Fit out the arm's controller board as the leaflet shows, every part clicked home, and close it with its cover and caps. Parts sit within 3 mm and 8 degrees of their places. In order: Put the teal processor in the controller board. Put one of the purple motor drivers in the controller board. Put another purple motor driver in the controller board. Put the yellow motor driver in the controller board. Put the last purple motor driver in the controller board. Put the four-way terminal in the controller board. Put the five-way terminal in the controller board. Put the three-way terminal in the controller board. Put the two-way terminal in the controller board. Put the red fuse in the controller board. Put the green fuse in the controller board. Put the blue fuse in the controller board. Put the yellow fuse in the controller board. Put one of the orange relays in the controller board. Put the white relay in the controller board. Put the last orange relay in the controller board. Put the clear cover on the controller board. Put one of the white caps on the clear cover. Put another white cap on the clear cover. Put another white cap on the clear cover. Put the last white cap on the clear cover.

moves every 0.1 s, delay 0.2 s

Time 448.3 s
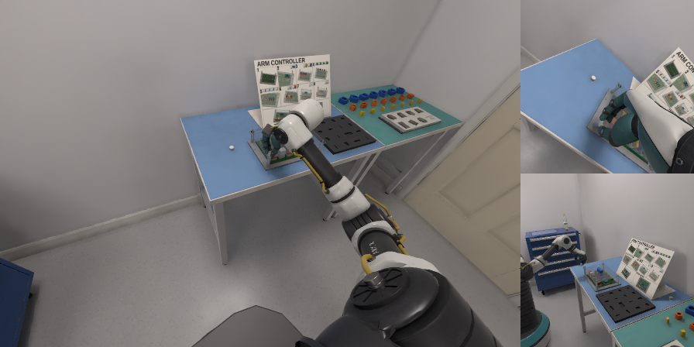C547 R523616386501600499451501587010t516534624i523557625m508560625r490543556l478542551e574603305 E464540

R531497516
R532497516
R531496516t500522492
R531496516t500524490i498492497m498484492
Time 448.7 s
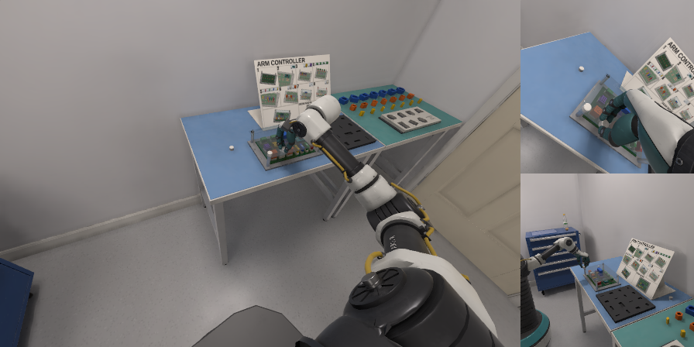C547 R535616393501600499451501587010t516534624i524556625m507560625r490543556l478542551e585592305 E464540

R531497516
R531498516
R531498516501501500500t501523491
R530498515
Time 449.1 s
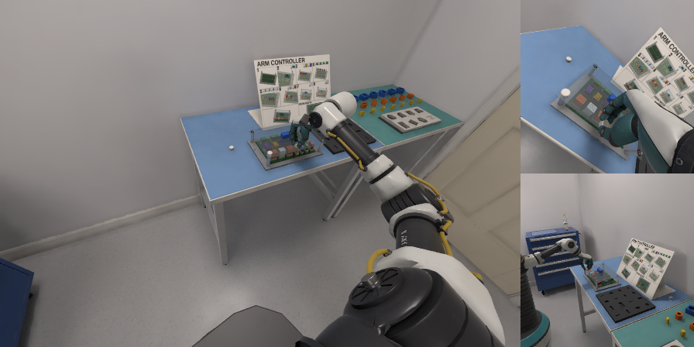C547 R548616400501600499451501587009t515535624i524556625m504560625r490543556l478542551e590584306 E464540

R531498515
R530498515
R530499514
R528499514
